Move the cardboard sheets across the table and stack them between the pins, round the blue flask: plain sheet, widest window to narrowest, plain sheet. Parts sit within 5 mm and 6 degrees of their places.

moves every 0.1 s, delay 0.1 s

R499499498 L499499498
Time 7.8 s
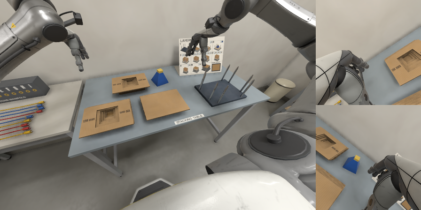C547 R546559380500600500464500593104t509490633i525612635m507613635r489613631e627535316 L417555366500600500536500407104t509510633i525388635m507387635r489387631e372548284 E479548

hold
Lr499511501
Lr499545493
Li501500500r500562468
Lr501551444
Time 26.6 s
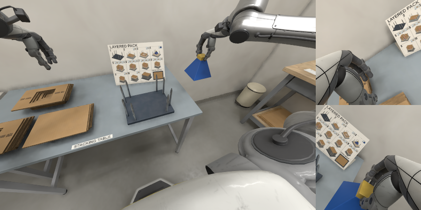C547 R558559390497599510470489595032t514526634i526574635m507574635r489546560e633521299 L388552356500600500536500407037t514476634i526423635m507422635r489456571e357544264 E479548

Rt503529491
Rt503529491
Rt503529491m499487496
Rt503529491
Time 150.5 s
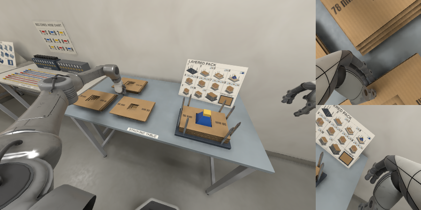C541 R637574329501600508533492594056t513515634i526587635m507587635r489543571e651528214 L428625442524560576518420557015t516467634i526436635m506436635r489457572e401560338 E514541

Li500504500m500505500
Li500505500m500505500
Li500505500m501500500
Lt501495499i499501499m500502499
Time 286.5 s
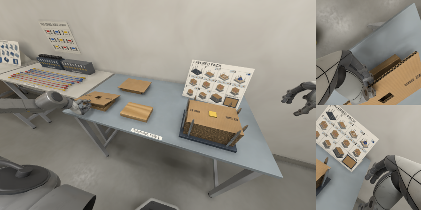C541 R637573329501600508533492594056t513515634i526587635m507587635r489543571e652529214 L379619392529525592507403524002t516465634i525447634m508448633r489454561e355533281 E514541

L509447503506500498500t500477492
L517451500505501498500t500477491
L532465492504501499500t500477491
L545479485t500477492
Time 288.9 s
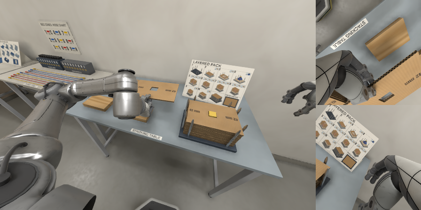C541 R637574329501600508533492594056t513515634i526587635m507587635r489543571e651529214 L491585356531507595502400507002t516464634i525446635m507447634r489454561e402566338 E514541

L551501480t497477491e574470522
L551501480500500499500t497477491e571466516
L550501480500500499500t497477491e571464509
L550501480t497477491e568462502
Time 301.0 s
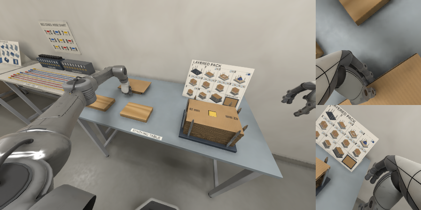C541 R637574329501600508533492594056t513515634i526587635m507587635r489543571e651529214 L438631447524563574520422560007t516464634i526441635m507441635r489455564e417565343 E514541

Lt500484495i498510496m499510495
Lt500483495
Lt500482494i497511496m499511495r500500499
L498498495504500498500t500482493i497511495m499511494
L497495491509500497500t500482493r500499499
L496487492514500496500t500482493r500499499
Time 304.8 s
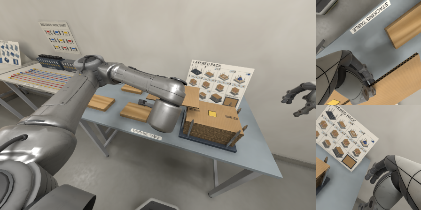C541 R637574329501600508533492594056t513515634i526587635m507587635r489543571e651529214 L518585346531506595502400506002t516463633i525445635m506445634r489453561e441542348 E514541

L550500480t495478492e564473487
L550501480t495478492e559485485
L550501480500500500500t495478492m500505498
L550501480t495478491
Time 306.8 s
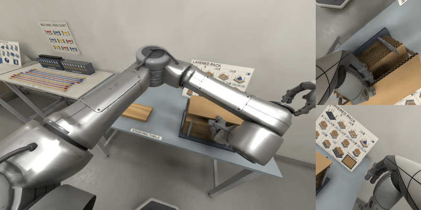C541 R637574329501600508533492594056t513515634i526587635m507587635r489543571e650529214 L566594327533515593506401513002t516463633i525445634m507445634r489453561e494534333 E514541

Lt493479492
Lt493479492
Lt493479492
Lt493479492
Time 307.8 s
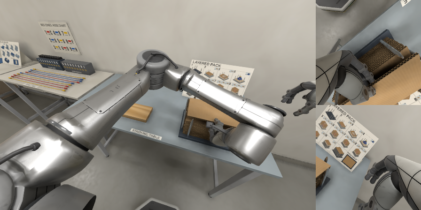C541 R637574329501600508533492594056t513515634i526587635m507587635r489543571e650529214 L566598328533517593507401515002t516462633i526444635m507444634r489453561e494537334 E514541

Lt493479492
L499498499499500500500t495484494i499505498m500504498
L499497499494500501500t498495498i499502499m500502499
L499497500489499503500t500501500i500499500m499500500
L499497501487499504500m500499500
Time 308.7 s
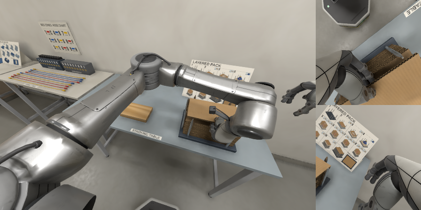C541 R637574329501600508533492594056t513515634i526587635m507587635r489543571e650529214 L566598328529543585514410541007t516465633i526442635m507442635r489453561e489539337 E514541

L498501498487499504500t498509500i500487500m500486500r500501505
L497500493492500502500t498510500i500486500m500486500r500501506
L495498487497500501500t499508501i499490501m500490501r500501505
L491497480t499504501i499493501r500502505
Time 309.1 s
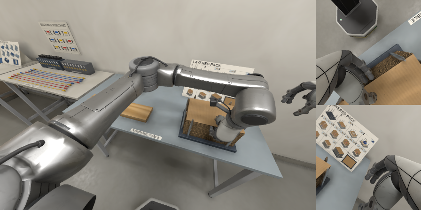C541 R637574329501600508533492594056t513515634i526587635m507587635r489543571e650529214 L565599325526557578518418554033t514475633i526427635m507426635r489455566e487543338 E514541

L486496475t500501500
L472495479t500498500r500501502
L457493487
L448493498r500500501
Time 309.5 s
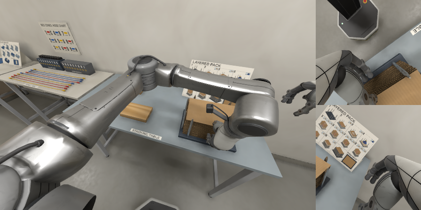C541 R637574329501600508533492594056t513515634i526587635m507587635r489543571e650529214 L556597317526557578518418554038t514477634i525422636m507423635r489456571e486542339 E514541

L445494506
L445496511
L446497512
L446497513
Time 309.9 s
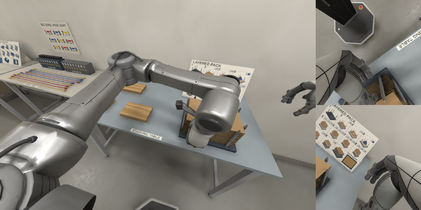C541 R637574329501600508533492594056t513515634i526587635m507587635r489543571e651529214 L535595319527557578518418554037t514476634i525422636m507423635r489456571e468540345 E514541

L446497513
L445497513e440496502
L446497513
L452497511
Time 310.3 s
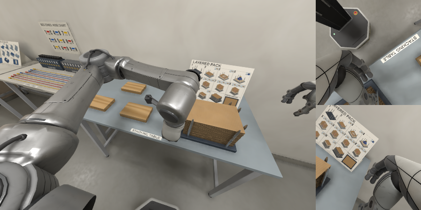C541 R637574329501600508533492594056t513515634i526587635m507587635r489543571e651529214 L512594325527557578518418554037t514476634i525422636m507423635r489456571e444539348 E514541

L462498509
L477499505
hold
hold
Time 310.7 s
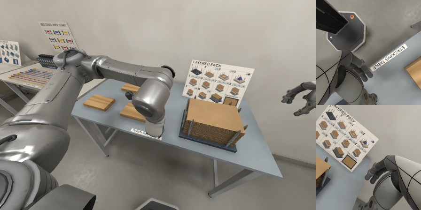C541 R637573329501600508533492594056t513515634i526587635m507587635r489543571e651529214 L500594328526557578518418554037t514476634i525422636m507423635r489456571e425539346 E514541

hold
hold
hold
hold
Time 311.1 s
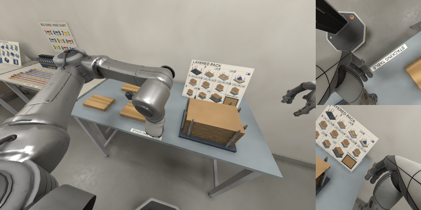C541 R637574329501600508533492594056t513515634i526587635m507587635r489543571e651529214 L499594328526557578518418554037t514476634i525422636m507423635r489456571e425539346 E514541

hold
hold
hold
hold
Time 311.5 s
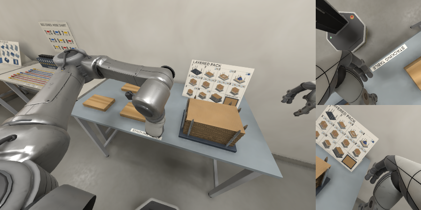C541 R637574329501600508533492594056t513515634i526587635m507587635r489543571e651529214 L500594328526557578518418554037t514476634i525422636m507423635r489456571e425539346 E514541

hold
hold
hold
hold
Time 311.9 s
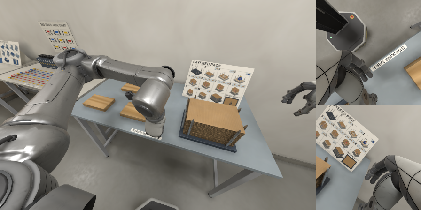C541 R637574329501600508533492594056t513515634i526587635m507587635r489543571e651529214 L500594328526557578518418554037t514476634i525422636m507423635r489456571e425539346 E514541

done
